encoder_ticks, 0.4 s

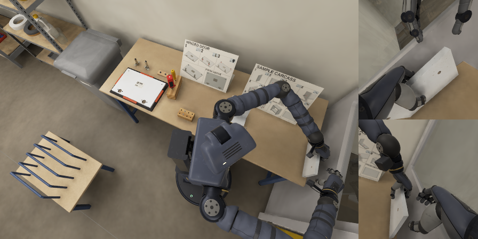R joints 102 18 -131 79 36 7 84, 640 36 176, 9 40 -91, 63 69 37, 57, tips 15 11 124, 21 83 125, 4 83 125, -13 83 122, -28 86 109. L joints 88 36 -113 82 66 -35 42, 652 163 85, 0 0 -100, -94 35 0, 26, tips 15 -25 125, 21 -67 125, 4 -64 126, -13 -67 122, -28 -66 109. Torso joints 722. Base. Camera 17 -202 1282, -18 37 -91, 98 19 -11
3207,2256,562,2946,2455,2130,3000,57,15,11,124,21,83,125,4,83,125,-13,83,122,-28,86,109,3050,2456,766,2977,2799,1651,2529,26,15,-25,125,21,-67,125,4,-64,126,-13,-67,122,-28,-66,109,722,0,0,2048

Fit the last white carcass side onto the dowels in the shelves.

3207,2256,562,2946,2455,2130,3000,56,15,11,124,21,83,125,4,83,125,-13,83,122,-28,85,109,3050,2457,766,2977,2798,1651,2529,10,15,-33,125,21,-59,125,4,-54,126,-13,-58,122,-27,-58,109,722,0,0,2048
